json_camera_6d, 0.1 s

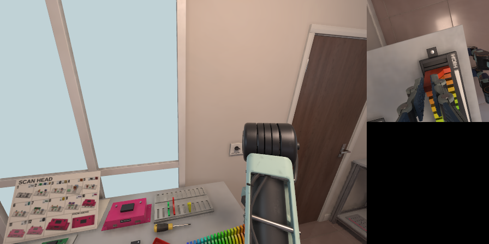R 324 503 609, 0 96 28, 18 28 -94, 13. Base. Camera 757, 0 -96 -28
{"arm": {"position": [0.324, 0.503, 0.609], "rotation": [0.984, -0.049, 0.170, 0.177, 0.278, -0.944], "gripper": 0.013}, "base": [0.000, 0.000, 0.000]}

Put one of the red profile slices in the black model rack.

{"arm": {"position": [0.325, 0.505, 0.610], "rotation": [0.984, -0.050, 0.170, 0.177, 0.278, -0.944], "gripper": 0.008}, "base": [0.000, 0.000, 0.000]}
